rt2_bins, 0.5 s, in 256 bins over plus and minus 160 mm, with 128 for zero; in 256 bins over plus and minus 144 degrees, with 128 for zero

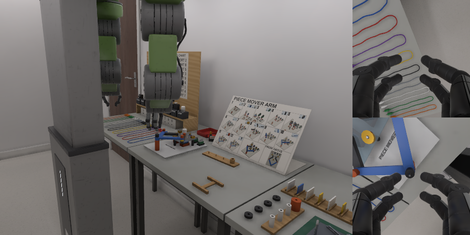R 301 188 132, 0 0 -100, -78 -63 -1, 30, tips 19 -23 147, 18 23 147, -18 22 146, -18 -23 146. L 236 550 194, 0 0 -100, -91 42 0, 30, tips 18 23 147, 18 -23 147, -18 -23 146, -18 23 147. Base. Camera -314 -778 480, 59 76 -25, 79 -61 2

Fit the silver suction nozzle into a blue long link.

0 173 43 146 128 128 112 195 128 128 128 128 128 128 128 128 128 128 128 128 128 128 128 128 128 128 195 128 128 128 128 128 128 128 128 128 128 128 128 128 128 128
